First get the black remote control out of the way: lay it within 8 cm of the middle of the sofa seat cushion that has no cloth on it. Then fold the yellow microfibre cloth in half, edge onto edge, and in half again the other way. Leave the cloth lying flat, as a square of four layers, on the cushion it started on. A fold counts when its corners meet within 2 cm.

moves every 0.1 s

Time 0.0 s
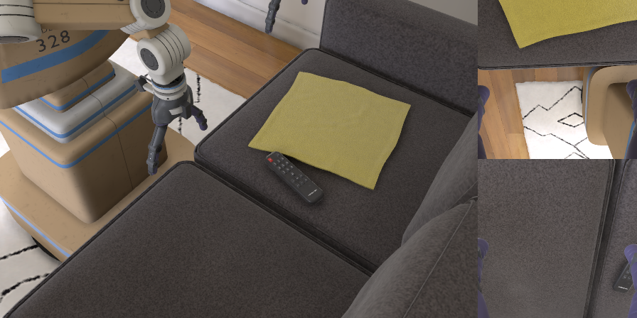C549 R468683415500600500562500578126t500426646i500574647e415594403 L528670510501600500437500422126t500575646i500426647e501587559

R498501500t500501500i500499500 L498500500t500499500i500501500
R492499496t500512500i500488500 L497500501t500488500i500512500
R484496490 L496499502
R475494480t500511499i500489499 Lt500489500i500511500
R468493472t500507499i500490499 Lt500493500i500511500
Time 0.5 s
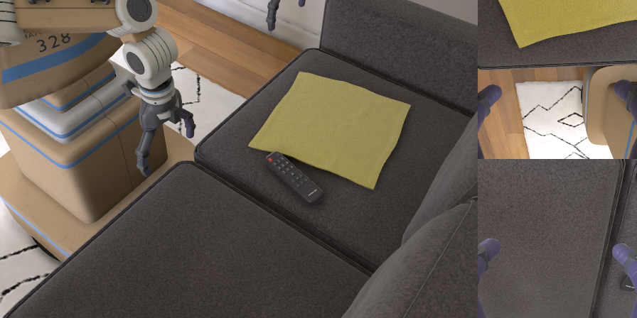C549 R462681409501600500562500578105t500439646i500560647e411592397 L527670510500600500437500422106t500562646i500439647e501587560

R464492466t500506500i500489500 Lt500494500i500511500
R462491463t500505500i500488500e471493472 Lt500495500i500511500
R460491462t500506500i500488500e468493474 L498501501t500494500i500511500
R460491464t500507500i500488500e467495476 L498501501t500493500i500511500
R459493466t500508500i500495500e467498478 Lt500492500i500510500
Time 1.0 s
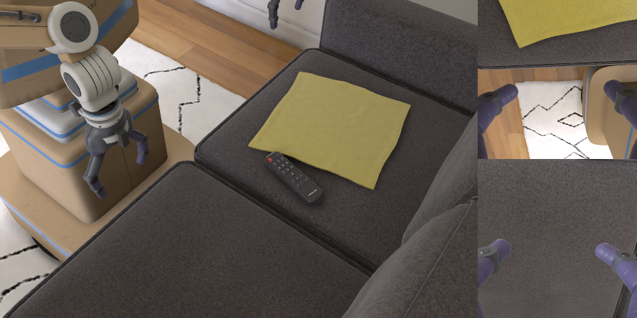C549 R445676393501600500562499578081t500447646i500545647e391586381 L527670510500600500437500422082t500553647i500454647e501587560

R457493466t500508500i500495500e465499480 Lt500492500i500504500
R456494467t500508500i500497500e465502481 L499500500t500492500i500504500
R455495468t500508500e465509479 Lt500492500
R456496470t500501500i500491499 Lt500501500i500507499
R457496472t500514498i500474495 Lt500487498i500525495
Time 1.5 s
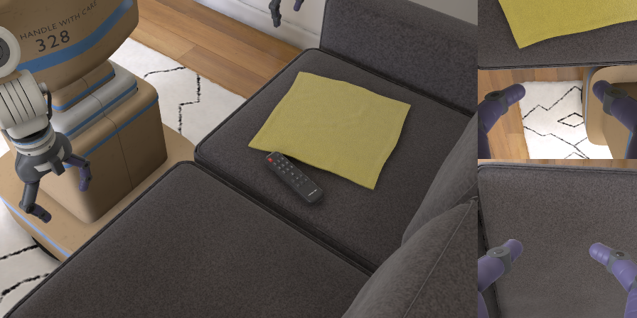C549 R421673374501600500562499578062t500458646i500536646e368587371 L528670510500600500437500422063t500543647i500463646e501587559

R465497478t500507499i500491499 Lt500494499i500508499
R474498484t500501500i500507501 Lt500498500i500494501
R484499490
Rt500495501
hold
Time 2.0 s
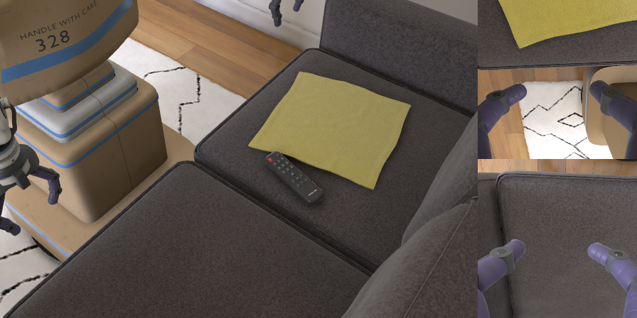C549 R412672368500600500562500578060t500461646i500538647e356589368 L528670510500600500437500422060t500539646i500462647e501587559

hold
hold
hold
L497500501
R498501502 L496500502
hold
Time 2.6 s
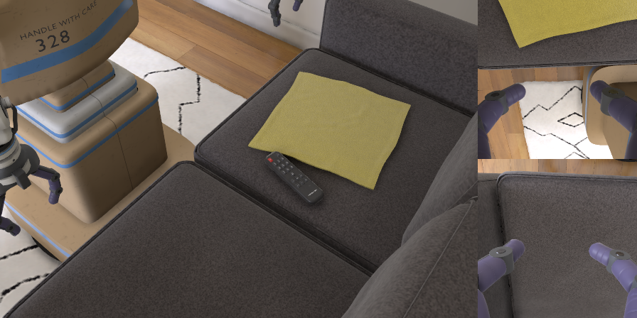C549 R412672368500600500562500578061t500460646i500539647e357589368 L527670510500600500437500422061t500539646i500461647e501587559

R498501502
R498501501
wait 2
L499500502
L502500505499498499500
L506499510497495498500
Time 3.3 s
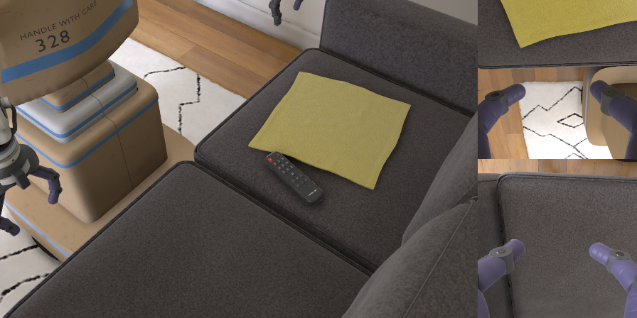C549 R411672368500600500562500578061t500460646i500539647e356589368 L528670511501600500438500422061t500539646i500461647e501587560

L509499515496492497500e499502507
L511500519495489497500e497502510
L513500522494487497500e495504515
L514503525492485497500e495509520
L514506527491483497500e494512524
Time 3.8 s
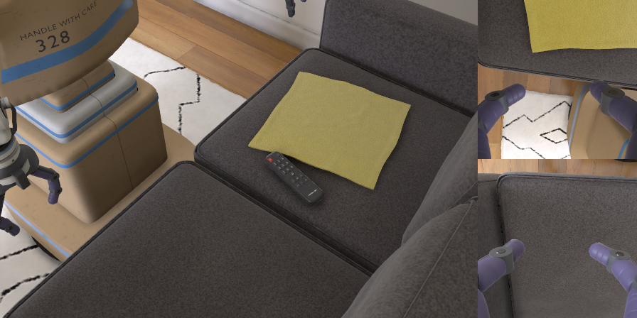C549 R411672368500600500562500578061t500460646i500539647e356590368 L535670521507599488457492410061t500539646i500461647e497591573

L511510527489482498500e493517526
L509515524488482499500e493522527
L506521519486482500500e494528526
L502526511485483502500e496532523
L498530500484484503500e498533517
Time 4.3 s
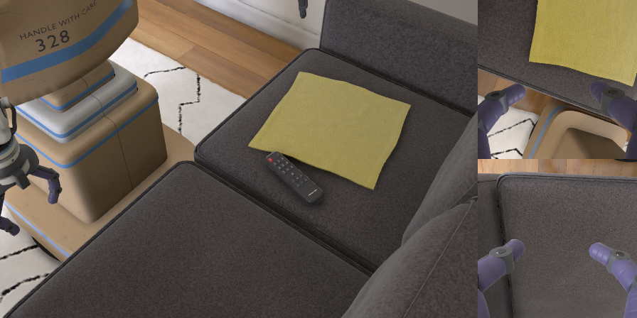C549 R411672368500600500562500578061t500460646i500539647e356589368 L540680528512594467487469406061t500539646i500461647e491606590

L498532487483486503500e502537511
L499529472483488501500e508545504
L500525457482489500500e515555498
L499519442482491500500e520561487
L496511429483495500500e526562474
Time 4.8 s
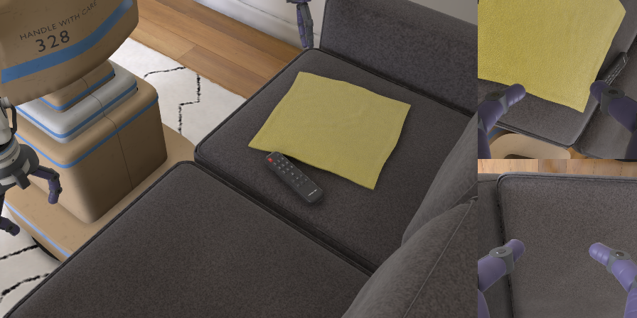C549 R412672368500600500562500578061t500460646i500539647e356590368 L541692506518580443506441420061t500539646i500461647e494626593

L491503418484499499500e530556462
L484498416487504498500e531545453
L475498422494510495500e531530447
L469500433500515491500e529516445
L466500442505518487500e527504443
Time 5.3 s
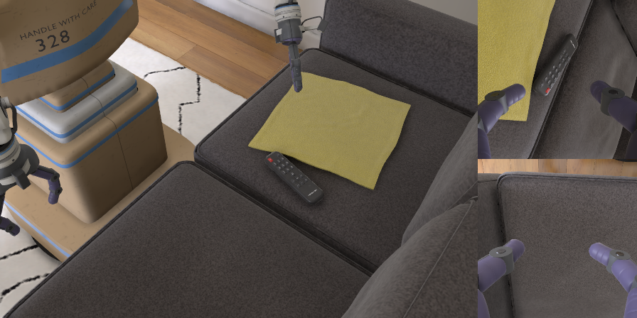C549 R412672368500600500562500578061t500460646i500539647e356589368 L531692467513571431489432428061t500539646i500461647e508644572

L467500451508519485500e524494442
L471497458509519482500e520486443
L476495465510519480500e516479446
L483494473510517478500e511475450
L489492479510515478500e507471455
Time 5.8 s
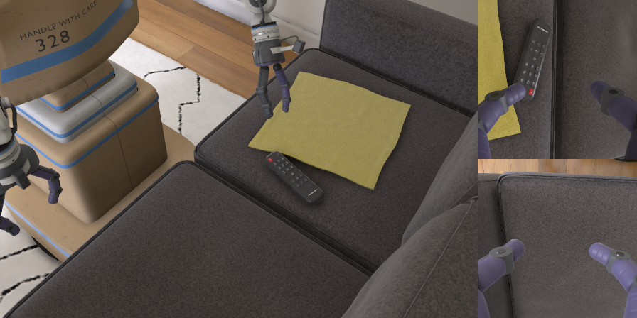C549 R411672368500600500562500578061t500460646i500539647e356589368 L519690449516576437449452428061t500539646i500461647e516635547

L495491485510513478500e503470459
L500490490509511479500e500471466
L503490493508509481500e498474472
L505489496507507483500e496478476
L505490498506505485500e497481480
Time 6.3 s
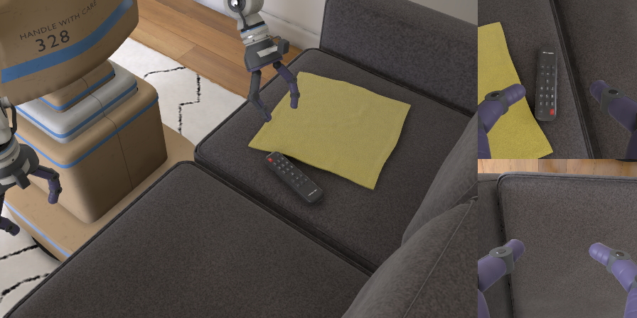C549 R411672368500600500562500578061t500460646i500539647e356589368 L521685444534576445424488436061t500539646i500461647e516619532

L505492499505504488500e496485483
Re509500500 L504493499504503491500e496490486
L501497500503501495500e498497489
L499497500501500497500
hold
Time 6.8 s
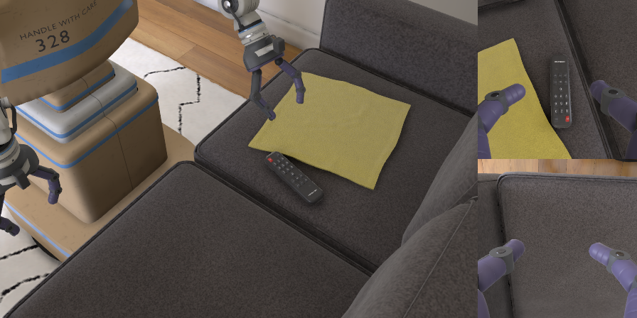C549 R411672368500600500562500578061t500460646i500539647e356589369 L523682443541574447421500439061t500539646i500461647e514613528

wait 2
R499502502 L499502501
R499508502e511520491 L499509501500500501500e504520499
R499517501e512537486 L498518502e506534498
R499525500e512543486 L498525501e507543497
R499529501e513536491 L498529501500500500500e507545496
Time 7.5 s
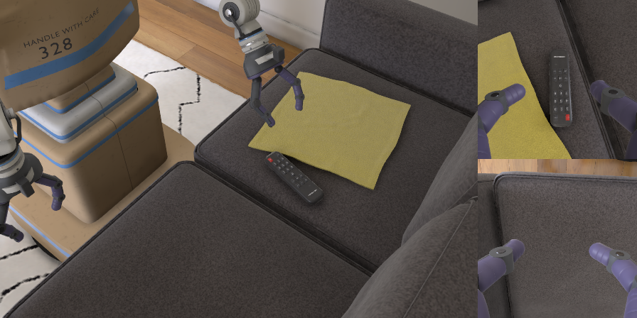C549 R411677368500600500562500578061t500460646i500539647e357601364 L523687443540575447421500439061t500539646i500461647e516624528

R499528502500500500500e512528494 L498528501e506543496
R499524502e511523496 L498524501e505537495
R499520501e510521497 L498520501e505533495
R499520501e510522497 L499520501e505533495
R499523501e510524496 L499523501e505536495
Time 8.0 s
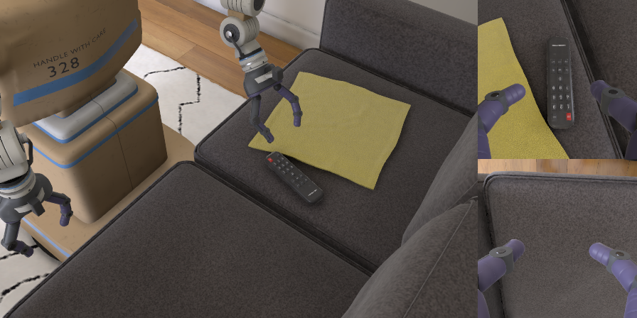C549 R412691368500600500562500578061t500460646i500539647e358613362 L523701443540575447421500439061t500539646i500461647e519641526

R499521502e509522496 L498520500e505535494
R499520502e509521497 L498519501e504535494
R499515501e508519498 L498514501e504531494
R499508501e507514499 L498507501500500499500e503524494
Re507506500 Le501514496
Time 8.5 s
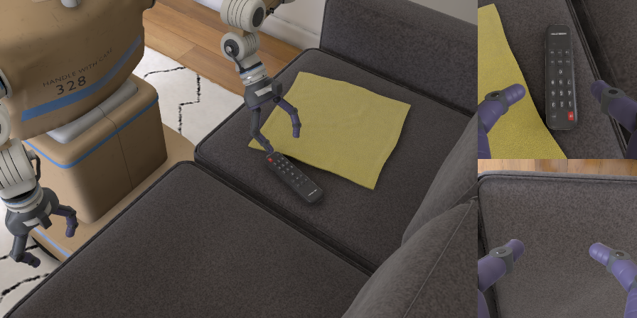C549 R412699368500600500562500578061t500460646i500539647e358623361 L523710443540575447421500439061t500539646i500461647e521655524

hold
R499501502500500500500
hold
Lt500499500i500501500
L499508499500500499500
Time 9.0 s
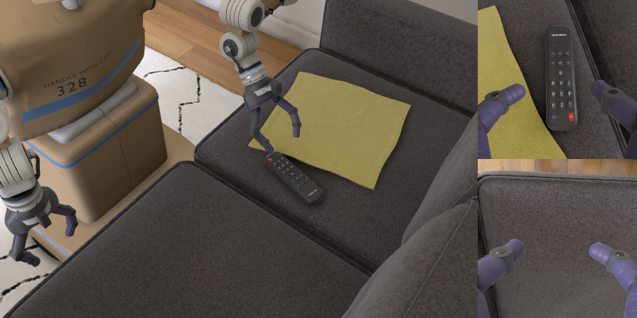C549 R411699368500600500562500578061t500460646i500539647e357623361 L523709443541574447421500439061t500539646i500461647e521656523

R499501501 L500519497501500498500e499508496
L500529495503500497500e498507490
L500531494503500496500e497505487
L501530495502500497500e498510491
L501524497e499514498
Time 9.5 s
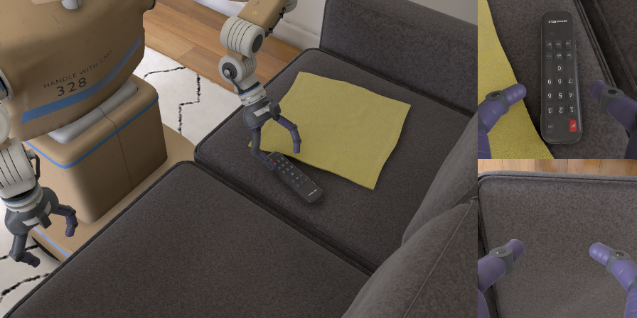C549 R411699368500600500562500578061t500460646i500539647e357623361 L524721440544574450421506439060t500539646i500462647e520658519

L501522498
L501519498
L500514499
hold
hold
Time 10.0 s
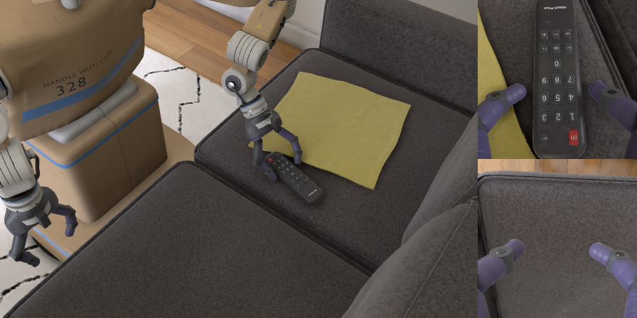C549 R411699368500600500562500578061t500460646i500539647e357623361 L525729439545574449421506439059t500538646i500462647e520663520

Lt500501500
Lt500499500i500501500
L499503502t500495500i500505500
L498500502
L499499502i500505500
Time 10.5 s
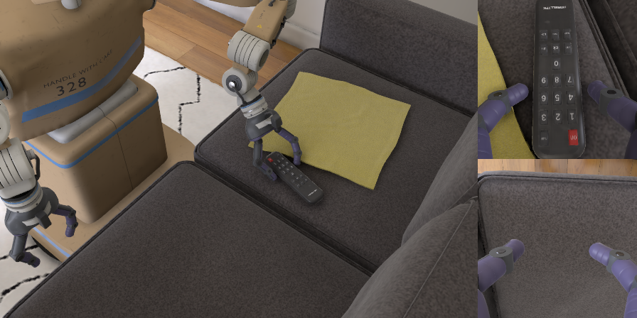C549 R411699368500600500562500578061t500460646i500539647e358623361 L525729439544574449421505439055t500536646i500465647e520663520

Lt500495500i500505500
Lt500495500i500506500
Lt500495500i500506500
Lt500495500i500506500
Lt500499500i500502499
Lt500489497i500518495
Lt500478493i500532487
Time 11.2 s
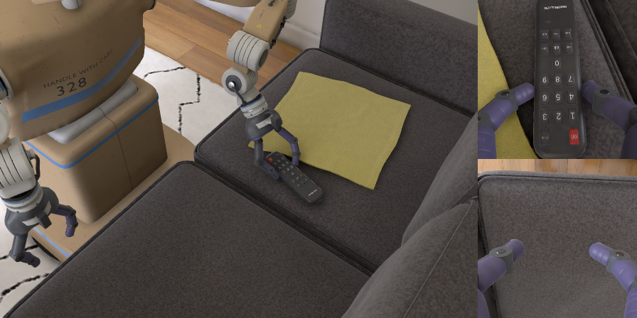C549 R411699368500600500562500578061t500460646i500539647e357623361 L525729439545574450421506439043t500531646i500471647e520662520

L498495500t500472489i500539481
L497489499i500538482
L496481498t500472489i500539482
L495477498e498483491
L495477498e498481492
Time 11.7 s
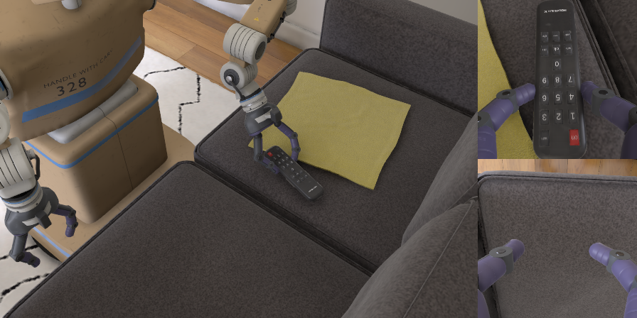C549 R411699368500600500562500578061t500460646i500539647e357623361 L524722438545574450421506439039t500529645i500473646e520657518

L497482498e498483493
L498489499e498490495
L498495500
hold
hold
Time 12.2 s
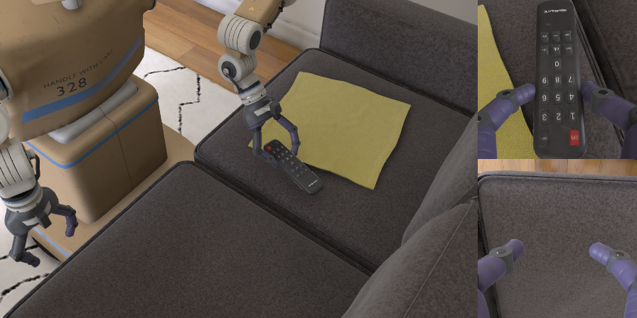C549 R411699368500600500562500578061t500460646i500539647e357623361 L524717437545574450421506439039t500529645i500473646e520651516

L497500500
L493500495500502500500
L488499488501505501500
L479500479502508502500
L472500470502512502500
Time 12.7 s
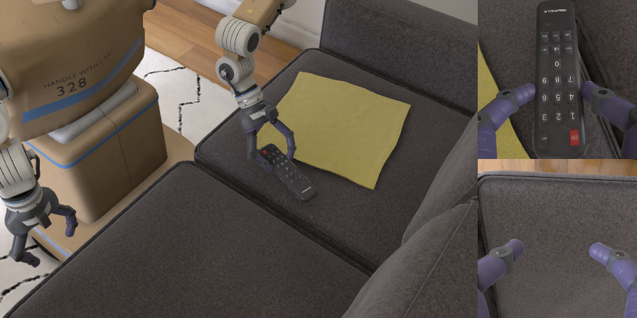C549 R411699368500600500562500578061t500460646i500539647e357623361 L519717432540576448417506444039t500529645i500473646e518651512

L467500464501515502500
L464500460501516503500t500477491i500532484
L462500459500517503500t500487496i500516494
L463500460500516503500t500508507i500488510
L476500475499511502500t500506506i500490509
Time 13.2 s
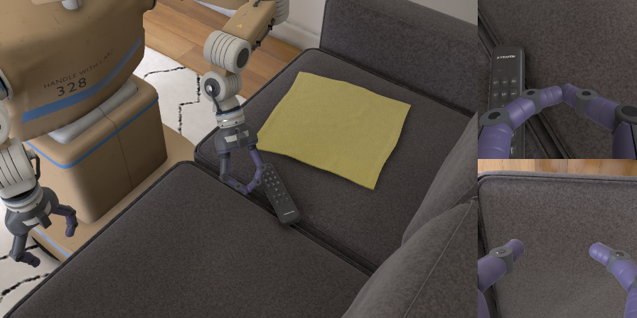C549 R411699368500600500562500578061t500460646i500539647e357623361 L502717412522578442405504469000t500510642i500498640e512652499

Lt500502504i500493507
L499500501t500496501i500500502
Lt500495500i500504500
Lt500499500i500499500
L503498507499499499500t500515500i500483500
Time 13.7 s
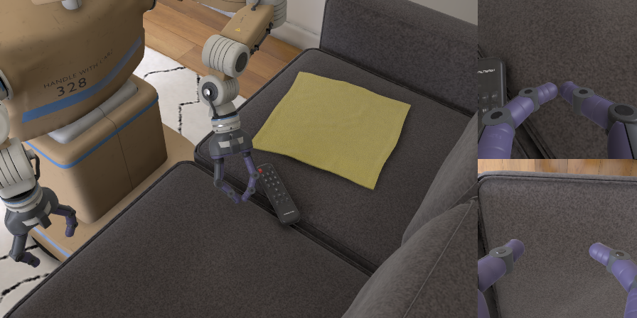C549 R411699368500600500562500578061t500460646i500539647e357623361 L499717409519578440404502473001t500510646i500493646e512653498

L509495515499497498500t500527500i500470500
L513493521498496497500t500526500i500472500
L514492523498495497500
L515493525498496497500
L516494525499497498500
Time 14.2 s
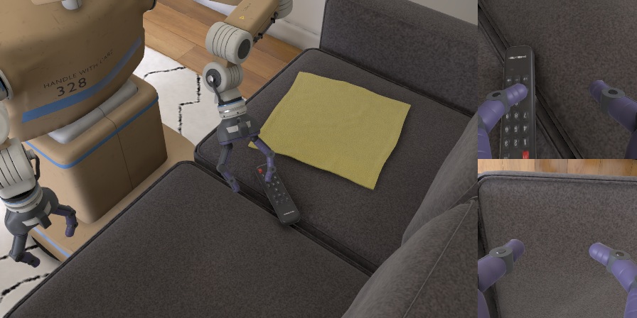C549 R411699368500600500562500578061t500460646i500539647e357623361 L506713418526575439406506467060t500539646i500462647e516651506

L517497525500498499500
L516498524500499499500
L515499524
L514499522
L509500515
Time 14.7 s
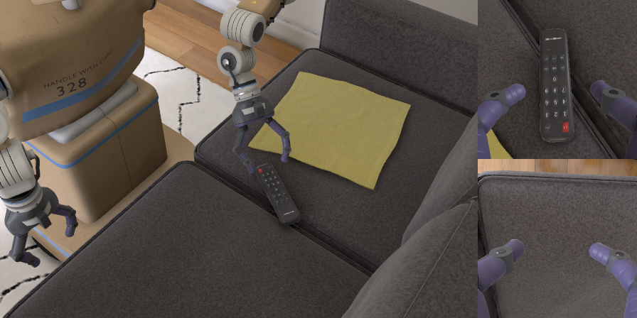C549 R411699368500600500562500578061t500460646i500539647e357623361 L515712430528574439407507465061t500540646i500461646e520651520

hold
R499501501
hold
Lt500499500i500501500
L499507500501499501500
L499517498502499501500
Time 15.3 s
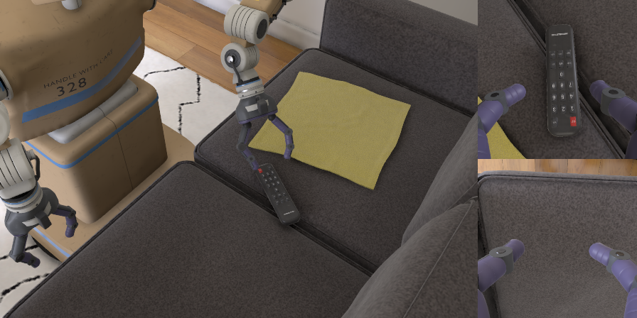C549 R411699368500600500562500578061t500460646i500539647e357623361 L516713431528574439407507465061t500539646i500462646e521652521

L499525497503499501500
L499527497503499501500
L500525497502499501500
L500522497
L500519497
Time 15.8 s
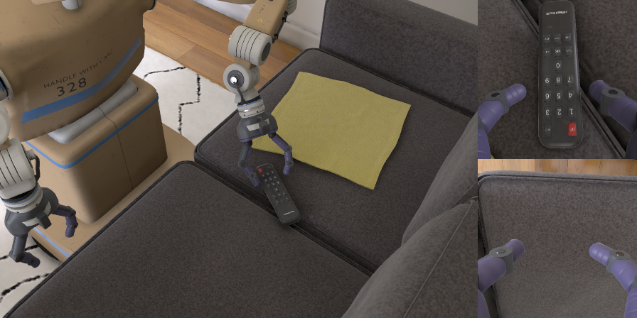C549 R411699368500600500562500578061t500460646i500539647e357623361 L516726429528578443407507464060t500539646i500462647e520659518

L500516498
L500512499500500500500
L499506500
hold
hold
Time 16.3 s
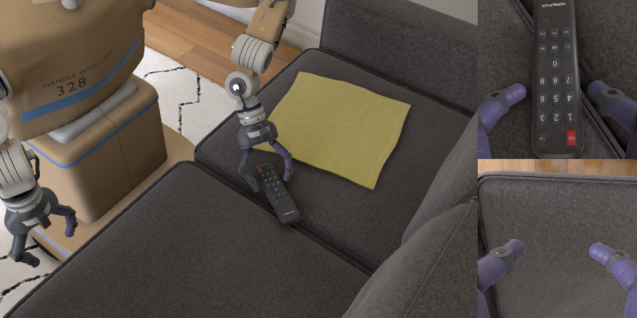C549 R411699368500600500562500578061t500460646i500539647e357623361 L516729428527577442407506464059t500538646i500462647e520662518

L500501502t500498501i500502500
L500498502t500496501i500505500
Lt500495500
Lt500495500i500505500
L499499500t500494500i500505500
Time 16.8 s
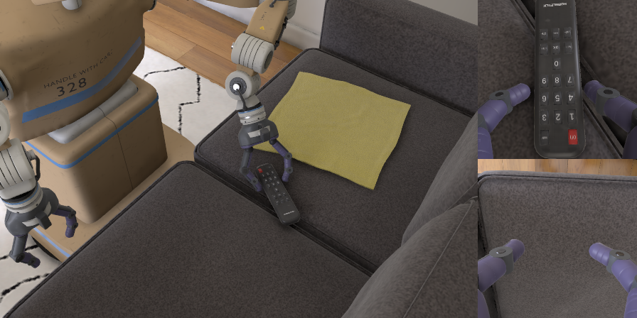C549 R411699368500600500562500578061t500460646i500539647e357623361 L517729428527578443407506464050t500533646i500466647e520662517

Lt500495500i500505500
L499499501t500495500i500505500
Lt500498500i500505500
Lt500494498i500508498
L499499501t500484495i500523493
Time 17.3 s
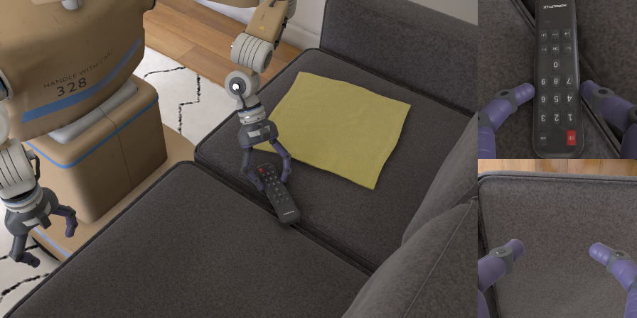C549 R411699368500600500562500578061t500460646i500539647e357623361 L517729428528578443407507464041t500529646i500471647e520661517

L498493500t500474490i500536485
L497486499t500473489i500539482
L496479498t500472489i500539482
L496477498
L497480498
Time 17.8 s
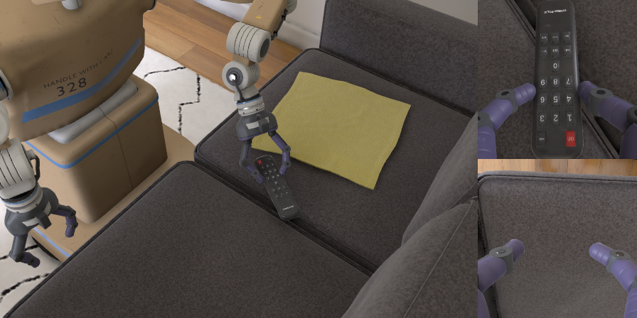C549 R411699368500600500562500578061t500460646i500539647e357623361 L516720427528577443407507464038t500527645i500472646e520656516

L497485498
L498492500
hold
hold
hold
L493500495500502500500
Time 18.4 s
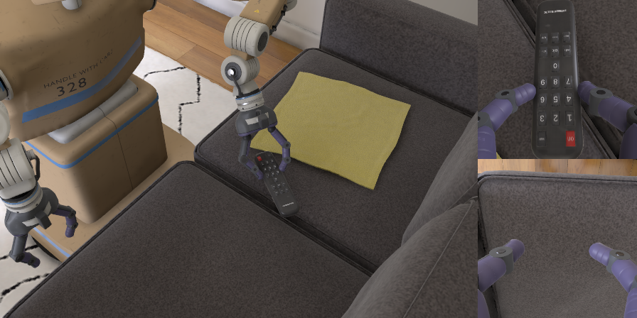C549 R411699368500600500562500578061t500460646i500539647e357623361 L515717427528578443407507464038t500527645i500472646e519654515

L487500487500504501500
L479500477500507501500e493502479
L473500471499509502500e490502474
L467499466499511502500
L465500463499511502500
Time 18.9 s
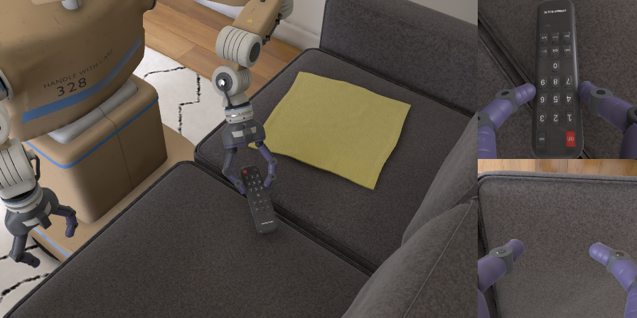C549 R411699368500600500562500578061t500460646i500539647e357623361 L504717414518578440403504476038t500527645i500472646e515653504

L464499462498512502500
L463500461497512502500
L464500461497512501500
L465500463497511501500
L467501466496511501500
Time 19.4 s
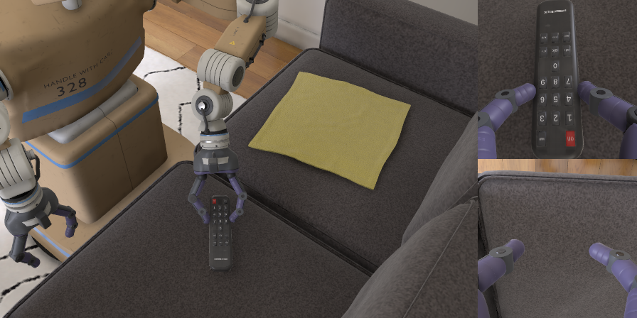C549 R411699368500600500562500578061t500460646i500539647e357623361 L486717394503577436400501496038t500527645i500472646e505655489

L470503468496510501500e478506476
L472507471497507501500e475501475
L475510474e472499475
L480511480e473503477
L485510485e478509483
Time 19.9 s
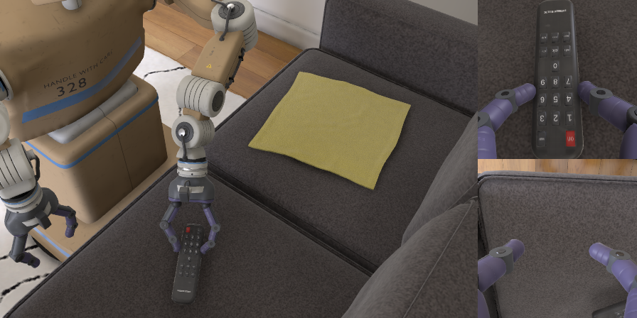C549 R411699368500600500562500578061t500460646i500539647e357623361 L472721379495575433400500507038t500527645i500472646e493654477

L492506493
L497503499
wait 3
L499500502
L500500502
hold
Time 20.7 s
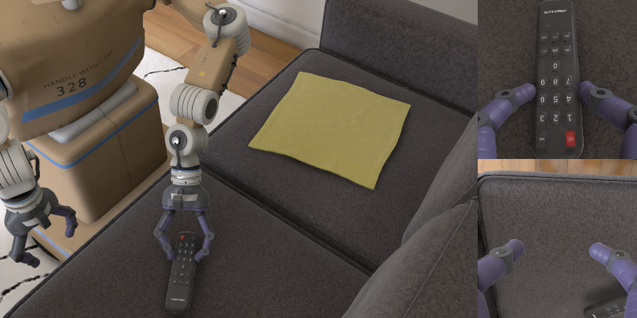C549 R411699368500600500562500578061t500460646i500539647e357623361 L470722377496574433400500506038t500527645i500472646e490656475

hold
L499505502
L499511501
L498514501
L498513501
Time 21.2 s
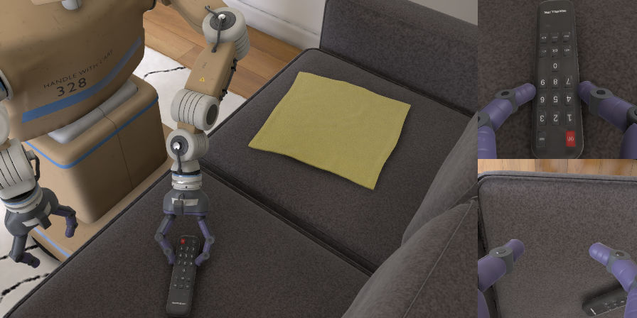C549 R411699368500600500562500578061t500460646i500539647e357623361 L470726376496574433400500506038t500527645i500472646e490658475

L498508501
L499505502
hold
hold
L499502502501500500500t500486496i500521494
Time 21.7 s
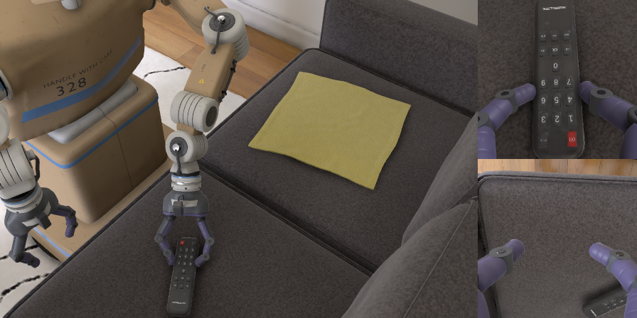C549 R411699368500600500562500578061t500460646i500539647e357623361 L470727376496574433400500506038t500527645i500472646e490659474

L499499502t500499500i500501500
Lt500502500i500498500
L499499502t500504500i500496500
L499499502t500508500i500492500
L499497502t500508500i500491500
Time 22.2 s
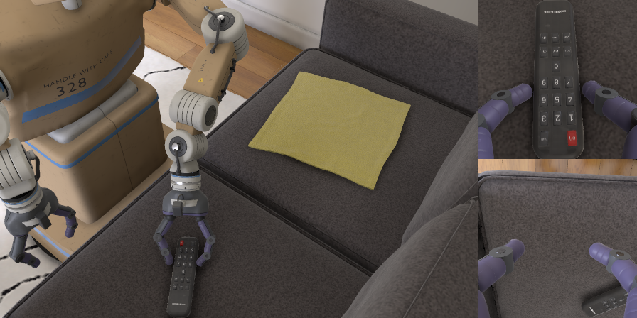C549 R411699368500600500562500578061t500460646i500539647e357623361 L470726376496574433400500506051t500534646i500467646e489658474

L499489505i500495500
L499479509t500502500
L498472518
L496471525
L496477525
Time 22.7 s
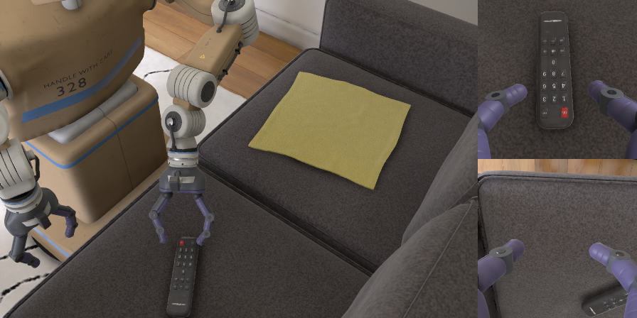C549 R411699368500600500562500578061t500460646i500539647e357623361 L469714383496574433400500506058t500537646i500463646e495651478

L497484520
L498492512
hold
L499500502
hold
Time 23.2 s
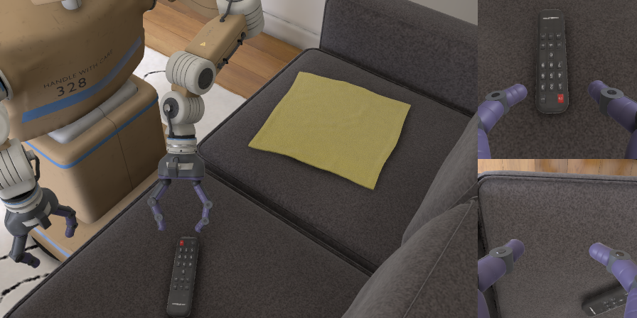C549 R411699368500600500562500578061t500460646i500539647e357623361 L468711387496574433400500506058t500537646i500463646e497648481

L500500503500499501500t500494500i500505500
L504499510502493507500t500488500i500512500
L509498519504486513500t500488500
L513498526506481518500t500499500i500503501
L514498529507478520500t500493498i500510498
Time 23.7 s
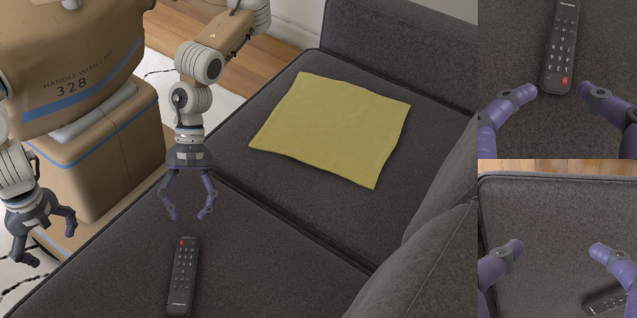C549 R411699368500600500562500578061t500460646i500539647e357623361 L473710395495577437403481485039t500528646i500472646e502648485

L514498531507477520500t500497500i500504500
L514498531507476519500t500492498i500511497
L514498531508476519500t500484495i500523492
L514499531508475519500t500496499i500506499
L514500530508475518500t500505502i500493503
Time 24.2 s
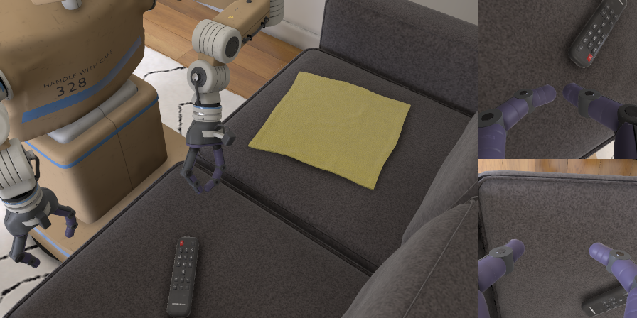C549 R411699368500600500562500578061t500460646i500539647e357623361 L480709410493583444430456444008t500515643i500490642e510650495

L515500531508474518500
L515500530508474518500
L514501530508475517500e510498520
L514502530508475516500e509495520
L514502530509474515500e507493518
